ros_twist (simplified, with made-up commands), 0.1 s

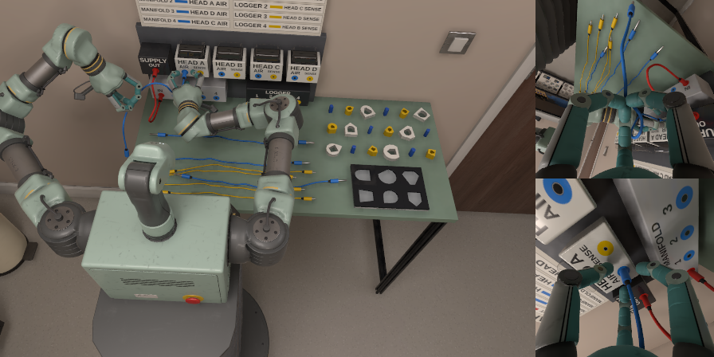R 656 58 1046, 97 20 -14, -24 85 -48, 38, tips 0 -27 147, 24 13 146, -24 14 146. L 476 180 1104, 0 -42 -91, 50 79 -37, 0, tips 0 10 133, 5 -3 133, -6 -3 131. Base. Camera -339 -192 2035, 53 -2 -85, 3 -100 5

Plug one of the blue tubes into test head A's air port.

right_twist: {linear: {x: -0.067, y: -0.022, z: 0.023}, angular: {x: -0.01, y: 0.10, z: 0.01}}
right_gripper: {position: 0.037}
right_thumb: {thumb_x: 0.000, thumb_y: 0.000, thumb_z: 0.000}
right_index: {index_x: 0.000, index_y: 0.000, index_z: 0.000}
right_middle: {middle_x: 0.005, middle_y: -0.009, middle_z: 0.001}
left_twist: {linear: {x: 0.000, y: 0.000, z: 0.000}, angular: {x: 0.00, y: 0.00, z: 0.00}}
left_gripper: {position: 0.007}
left_thumb: {thumb_x: 0.000, thumb_y: 0.000, thumb_z: 0.000}
left_index: {index_x: 0.000, index_y: 0.000, index_z: 0.000}
left_middle: {middle_x: 0.000, middle_y: 0.000, middle_z: 0.000}
cmd_vel: {linear: {x: 0.000, y: 0.000}, angular: {z: 0.00}}
